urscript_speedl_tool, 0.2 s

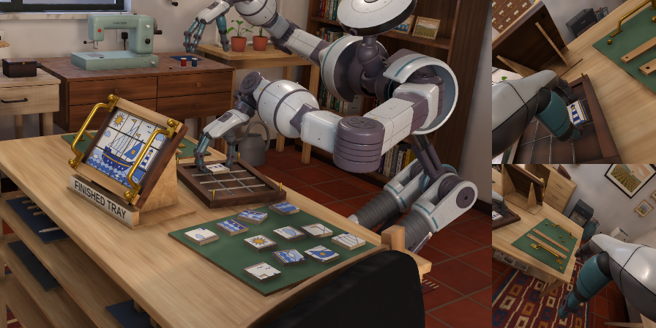R -103 399 2404, 0 100 0, -84 0 -55, 119, tips 21 -14 152, 30 130 154, 6 130 155. L -40 654 1889, -1 100 0, 82 1 57, 72, tips 21 -12 153, 30 -104 154, 6 -104 154. Base. Camera 693, 2 32 95, 100 -8 0

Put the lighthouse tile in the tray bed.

speedl(in_tool([0.000, 0.000, 0.000, 0.00, 0.00, 0.00]), a=5) # right
rq_move(0) # right
set_thumb([0.000, 0.000, 0.000]) # right
set_index([0.000, 0.000, 0.000]) # right
set_middle([0.000, 0.000, 0.000]) # right
speedl(in_tool([0.000, 0.000, 0.000, 0.00, 0.00, 0.00]), a=5) # left
rq_move(131) # left
set_thumb([0.000, -0.037, 0.000]) # left
set_index([0.000, 0.033, 0.000]) # left
set_middle([0.000, 0.031, -0.001]) # left
set_base([0.000, 0.000, 0.00])
